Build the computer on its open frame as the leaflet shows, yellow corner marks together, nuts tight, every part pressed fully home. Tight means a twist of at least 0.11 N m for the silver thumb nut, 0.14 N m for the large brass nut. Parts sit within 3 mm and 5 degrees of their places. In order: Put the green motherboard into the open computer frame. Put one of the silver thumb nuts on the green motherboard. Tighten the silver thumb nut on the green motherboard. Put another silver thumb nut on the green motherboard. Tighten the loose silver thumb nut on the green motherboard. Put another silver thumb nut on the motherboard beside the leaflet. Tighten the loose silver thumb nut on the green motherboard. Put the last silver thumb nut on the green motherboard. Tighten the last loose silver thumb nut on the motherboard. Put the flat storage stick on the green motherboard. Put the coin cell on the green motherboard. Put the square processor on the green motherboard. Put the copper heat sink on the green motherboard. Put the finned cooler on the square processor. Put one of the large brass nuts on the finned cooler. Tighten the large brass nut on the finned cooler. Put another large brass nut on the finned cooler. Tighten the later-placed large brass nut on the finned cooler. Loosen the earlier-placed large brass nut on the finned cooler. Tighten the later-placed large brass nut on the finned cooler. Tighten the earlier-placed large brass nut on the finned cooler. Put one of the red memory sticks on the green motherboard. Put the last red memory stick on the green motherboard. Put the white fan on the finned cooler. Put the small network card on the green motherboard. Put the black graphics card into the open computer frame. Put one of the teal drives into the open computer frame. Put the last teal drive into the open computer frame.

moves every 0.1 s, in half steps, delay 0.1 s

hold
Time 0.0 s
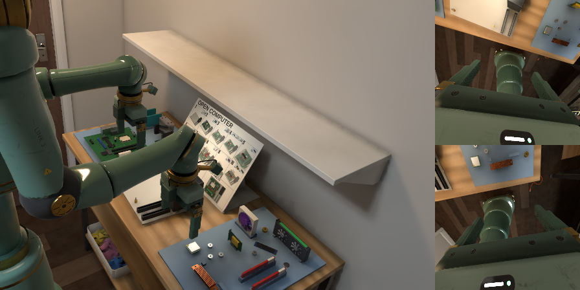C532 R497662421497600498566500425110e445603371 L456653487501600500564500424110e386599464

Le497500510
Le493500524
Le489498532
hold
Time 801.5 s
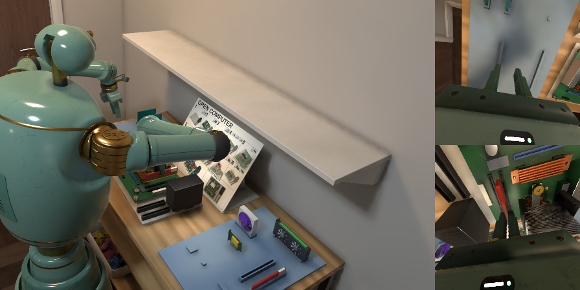C532 R472719545524596515443501582006e517651493 L414707623517598512560500420029e331652608

R498514501
R497514499
R499510498
hold
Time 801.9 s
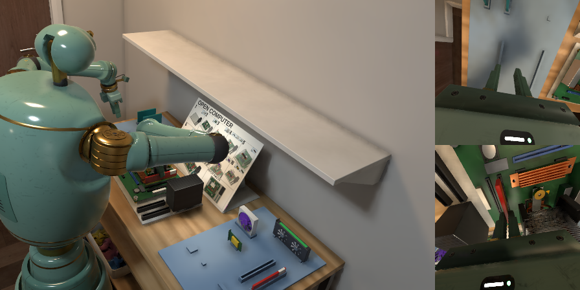C532 R471722546524596516443501582006e516653494 L414707623517598512560500420029e331652608

hold
hold
hold
R498502501
R499504503
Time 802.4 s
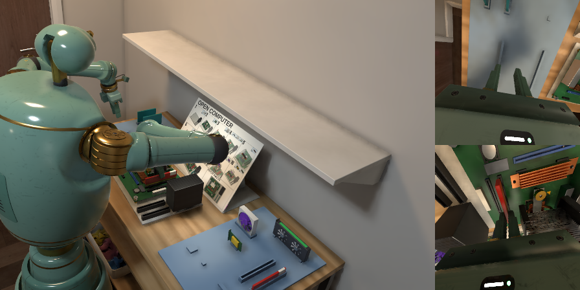C532 R471723546525596516443501582006e516654494 L414707623517598512560500420029e331652608

hold
hold
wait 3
R500502500
R500506500
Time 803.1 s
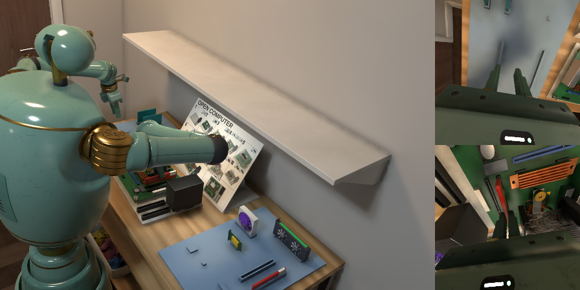C532 R471723546525596516443501582006e516654494 L414707623517598512560500420029e331652608

R499506498
R497506499
hold
hold
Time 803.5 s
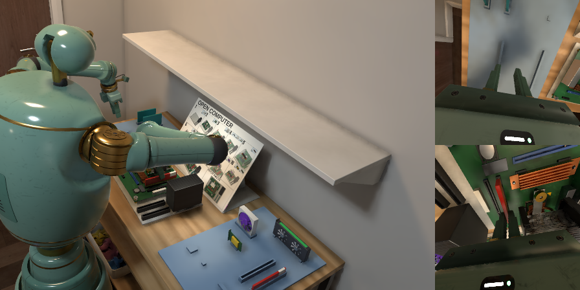C532 R471724546525596516443501582006e515655494 L414707623517598512560500420029e331652608

R499504498499500503500
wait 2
R497506499
hold
R497508499
hold
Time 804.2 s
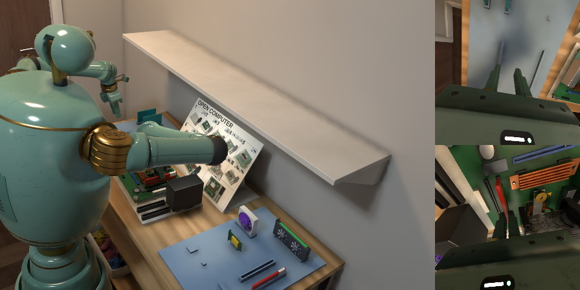C532 R471724546525596515443501582006e515655494 L414707622517598512560500420029e331652608

R497508499
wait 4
R497510497
hold
R497512499
R499512498
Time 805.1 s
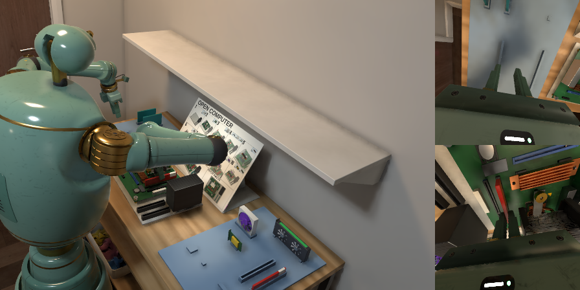C532 R471725546525596516443501582006e515655494 L414707622517598512560500420029e331652608

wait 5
R499508498
R499510498
hold
hold
hold
hold
R499510498
hold
hold
R499512498
R497514499
R499514498
R499516498
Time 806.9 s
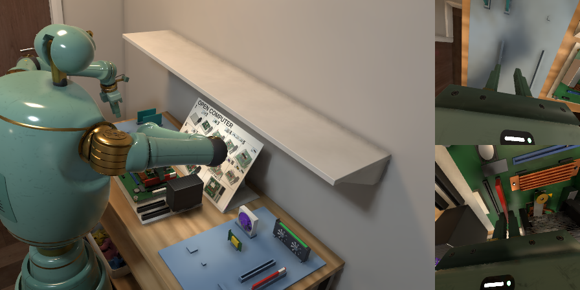C532 R471725546525596516443501582006e515656494 L414707622517598512560500420029e331652608

R499518498
hold
hold
R499518498
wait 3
R499514498
R499512498
R501508497
R501506497
R501502497
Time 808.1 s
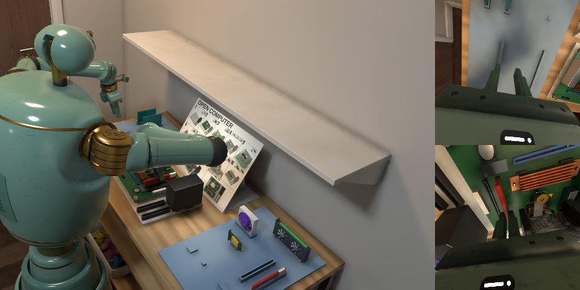C532 R471726546525596516443501582006e515656494 L414707623517598512560500420029e331652608

R501498497
hold
hold
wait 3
R500498500500500500514
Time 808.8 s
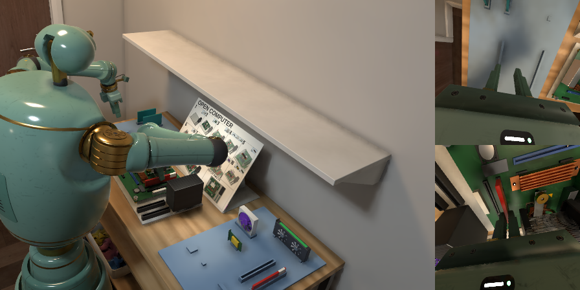C532 R472726546524596516443501582006e516656493 L414707623517598512560500420029e331652608

R500498500500500500504
hold
hold
R499500498
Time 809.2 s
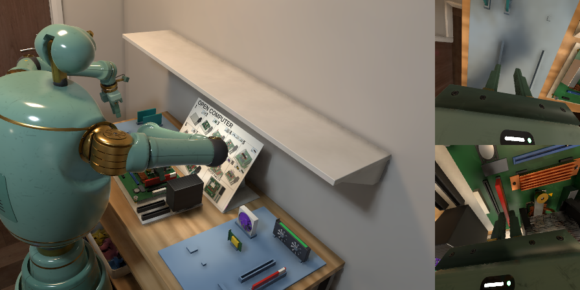C532 R472725546524596516443501582010e516656493 L414707623517598512560500420029e331652608

hold
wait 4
R500480500
R502458499500500500505
R504442494
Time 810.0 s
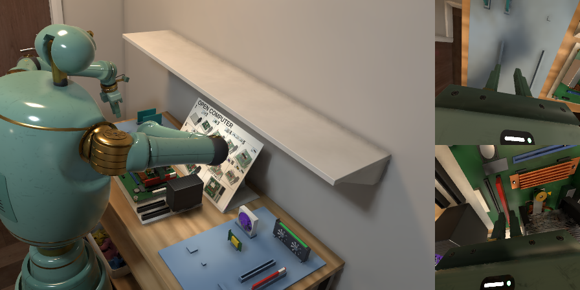C532 R472722546524596516443501582010e516655493 L414707623517598512560500420029e331652608

R509436486498500501503
R524442473
R540454460
R549460455
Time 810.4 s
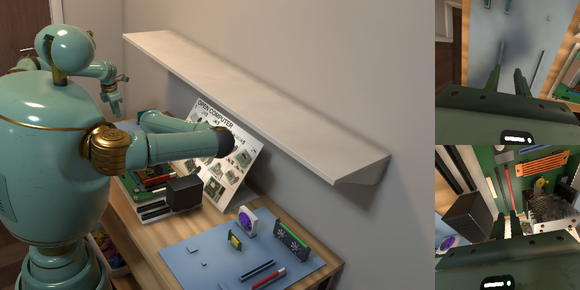C532 R476710542524596515443501582013e519645490 L414707623517598512560499420029e331652608

R552466451
R556480445
R564494440
R565502437499500498505
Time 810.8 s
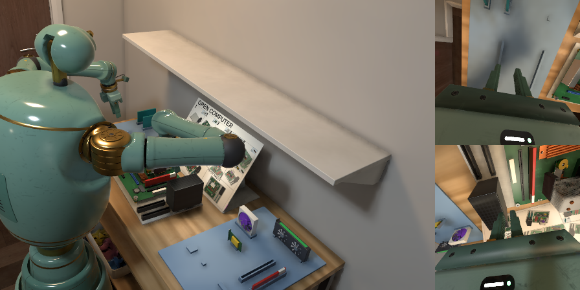C532 R488704531524596516443501582013e525640472 L414707623517598512560499420029e331652608

R563504436499500498503
R562500439
R562498439
R561500437
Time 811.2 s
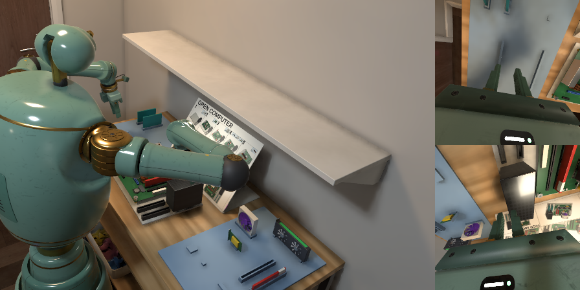C532 R502704517524596516443501582016e527642449 L414707623517598512560499420029e331652608

R562502439
R557506438
R553510438
R552510436500498500500
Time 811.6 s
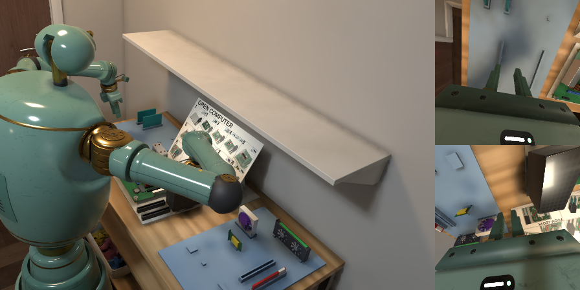C532 R515705504524596515443501582016e522642427 L414707623517598512560499420029e331652608

R551510434500498500504
R550510437501498497500
R551510439
R551510439500498500497
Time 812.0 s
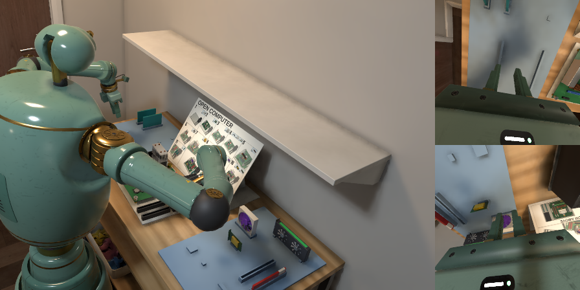C532 R527708490524596516441501581020e513641411 L414707622517598512560500420029e331652608

R550510437500498500500
R552510436
R552510436
R553510438500498500500e474502472
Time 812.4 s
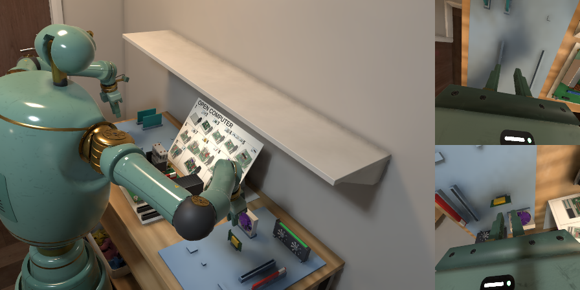C532 R538710476524596517440501580017e505640402 L414707622517598512560500420029e331652608

R551508439
R551508439501498497504
R551512439499498498500
R548520442
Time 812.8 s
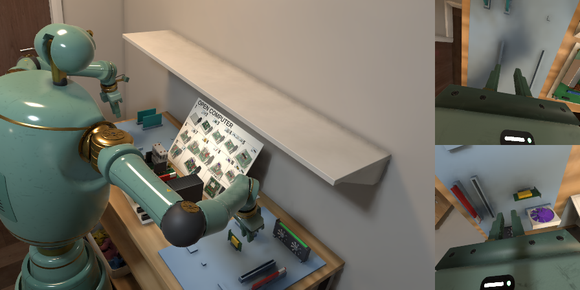C532 R550713463524596518439501579017e499639396 L414707622517598512560500420029e331652608

R544528444
R544532442500500500504
R544530442500500500504
R544528444e506510504
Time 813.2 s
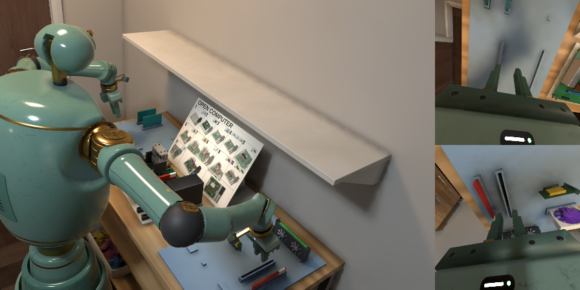C532 R560719450523596517439501579021e499639396 L414707622517598512560500420029e331652608

R539530448
R524540469
R504548490
R498534501499500498503
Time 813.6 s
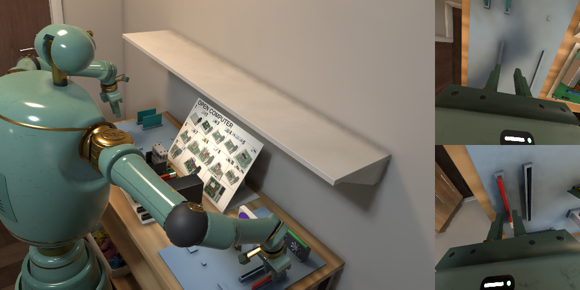C532 R567727441523596517439500579021e501641398 L414707622517598512560500420029e331652608

R498514501
R498504501502500499494
hold
hold
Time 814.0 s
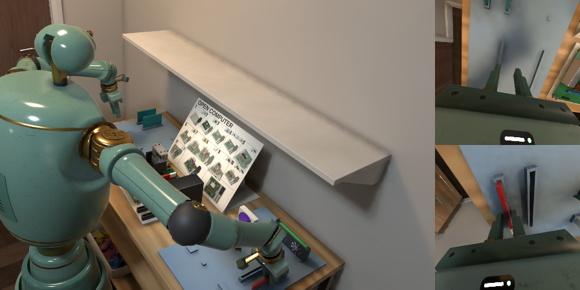C532 R567731441524595518439500579018e503641399 L414707623517598512560500420029e331652608

hold
hold
hold
R498496501500500500493
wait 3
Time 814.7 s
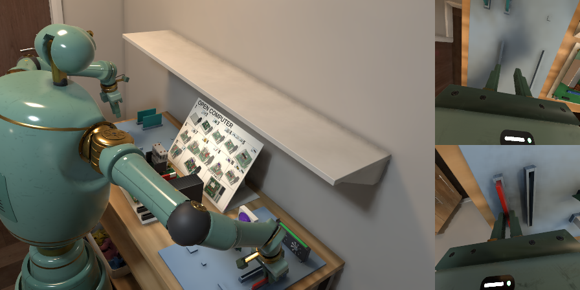C532 R567730442524595518439500579011e502641399 L414707623517598512560500420029e331652608

hold
hold
R499500498500500500489
hold
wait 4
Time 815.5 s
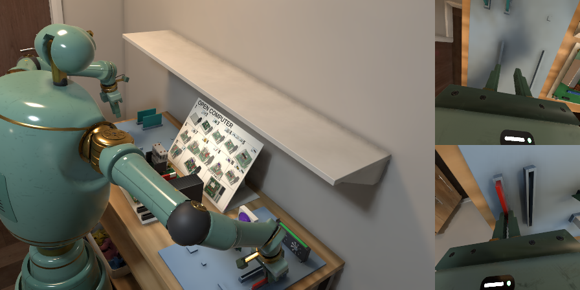C532 R567730442524595518439500579006e502641399 L414707623517598512560500420029e331652608

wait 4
R500470500
R496442506
R477440529
R459450553500502500500
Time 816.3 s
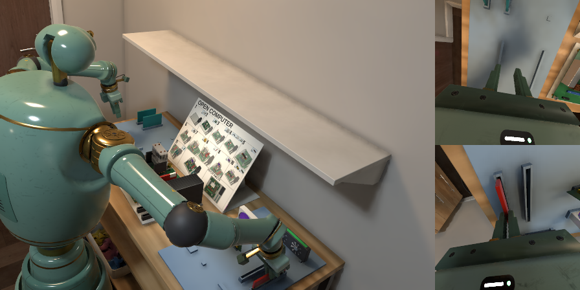C532 R566724442524595518439501579006e500640397 L414707622517598512560500420029e331652608

R452456562e491500493
R450458565500502500500
R450458565
R449460566501502502500
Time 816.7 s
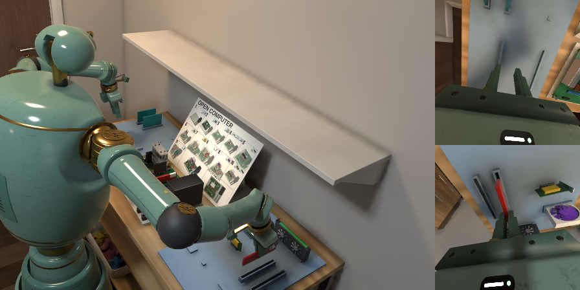C532 R557714454525595517440501580006e497639395 L414707623517598512560500420029e331652608

R445468567
R441480569
R439486567
R440488565500502500500
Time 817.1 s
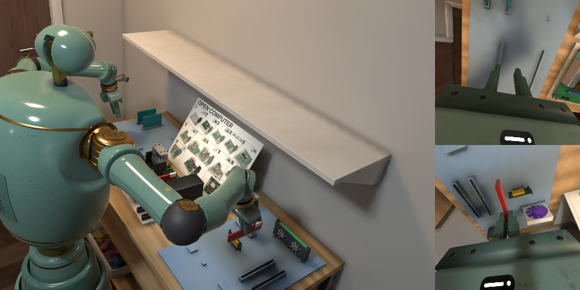C532 R545707469525595517441501581006e500638397 L414707623517598512560500420029e331652608

R442488566
R443488568
R441486569501500502500
R439484569
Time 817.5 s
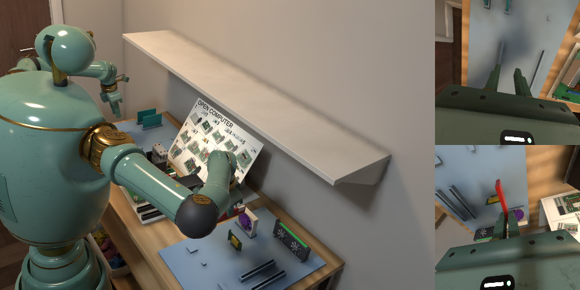C532 R532705483525595517442501581006e507640404 L414707623517598512560500420029e331652608

R439486569500502500500
R441488569500502500500e549504573
R442490566
R444488565
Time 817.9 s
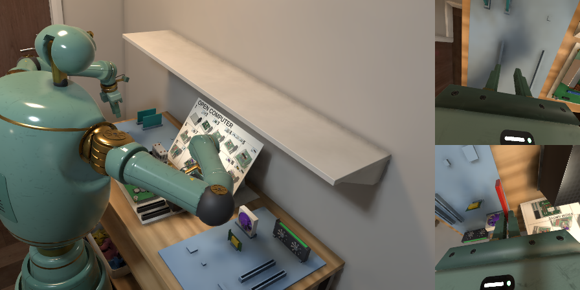C532 R518702499525595516442501582006e517642418 L414707623517598512560500420029e331652608

R440492565
R436496562
R436496562
R435494565
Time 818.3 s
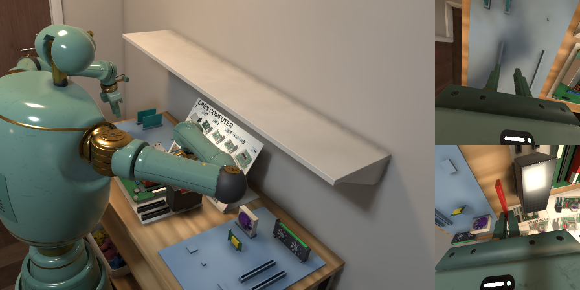C532 R505700513525595516443501582006e525642439 L414707623517598512560500420029e331652608

R433496565
R432498562
R432498562
R434500561
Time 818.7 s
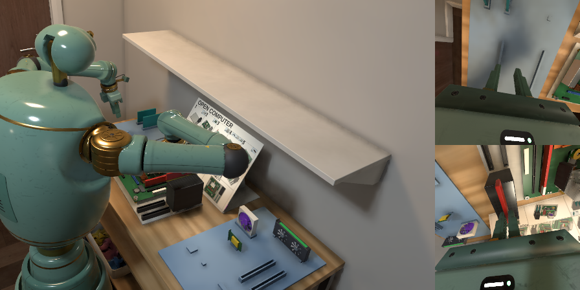C532 R491700527525595516443502582006e527641464 L414707623517598512560500420029e331652608

R445524546
R460548529
R468560523
R472562522
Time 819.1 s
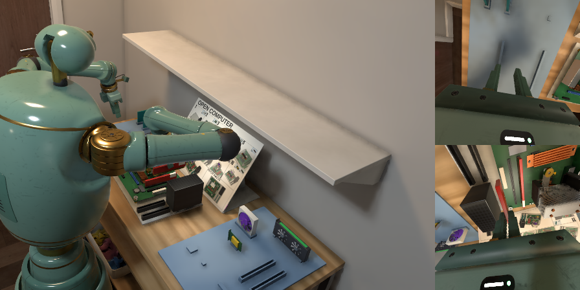C532 R479705537525595516443502582006e522643483 L414707623517598512560500420029e331652608

R480562514
R490560506
R498544501
R502526499
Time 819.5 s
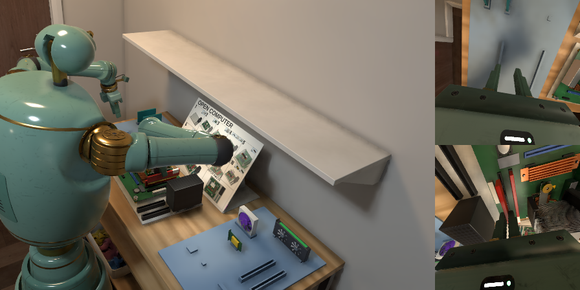C532 R474718541525595516443501582006e519653489 L414707623517598512560500420029e331652608

hold
R501502497
hold
hold
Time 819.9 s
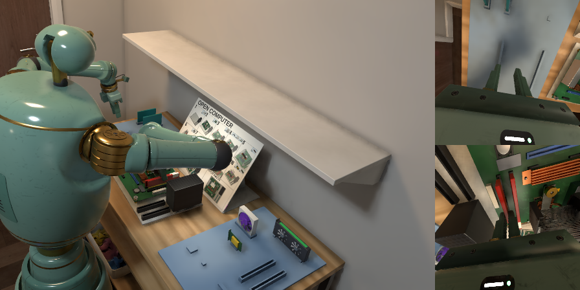C532 R474722541525595516443501582006e519655488 L414707623517598512560500420029e331652608

hold
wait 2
R500502500
R500504500500502500500
R500506500
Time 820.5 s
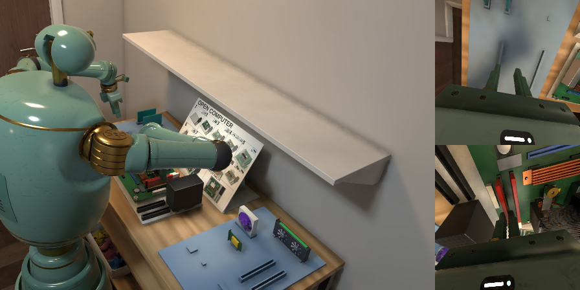C532 R475722541525595516443501582006e519656488 L414707623517598512560500420029e331652608

R500506500
hold
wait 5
R497498499
hold
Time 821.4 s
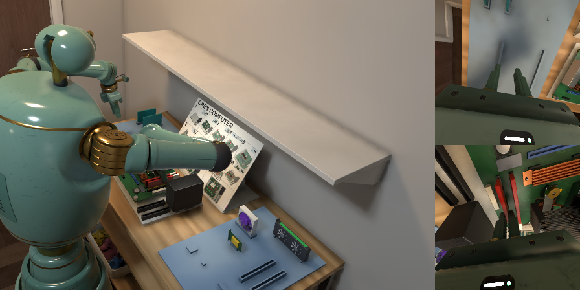C532 R475723541525595516443501582006e518656488 L414707623517598512560500420029e331652608

hold
hold
R500502500
R500504500
R500504500
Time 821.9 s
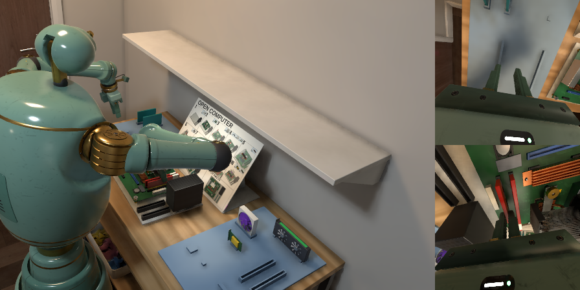C532 R474724541525595516443501582006e518656488 L414707623517598512560500420029e331652608

R499504498
R499506498
hold
hold
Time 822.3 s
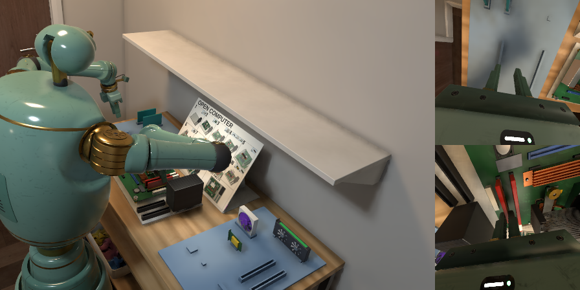C532 R475724541525595516443501582006e518657488 L414707623517598512560500420029e331652608

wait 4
R499506498
R499508498
R499510498
R499510498
R499510498
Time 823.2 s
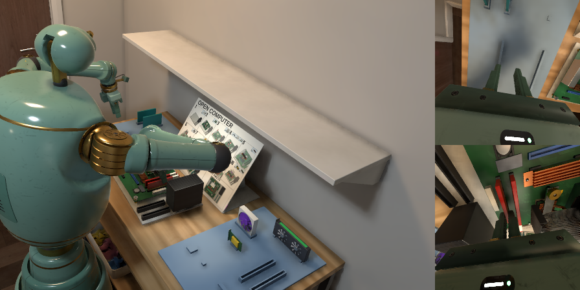C532 R475725541526595517443501582006e518657488 L414707622517598512560500420029e331652608

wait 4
R499510498
R499512498
R499514498
hold
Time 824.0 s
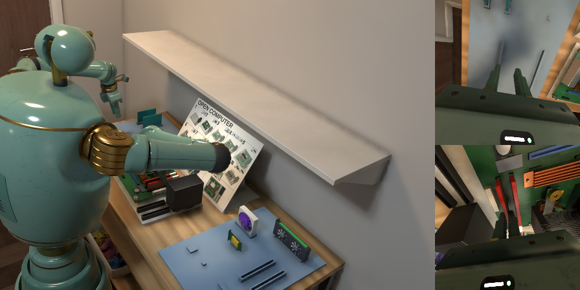C532 R475725541526595517443501582006e518658488 L414707622517598512560500420029e331652608

R499512498
hold
R499514498
R499516498
hold
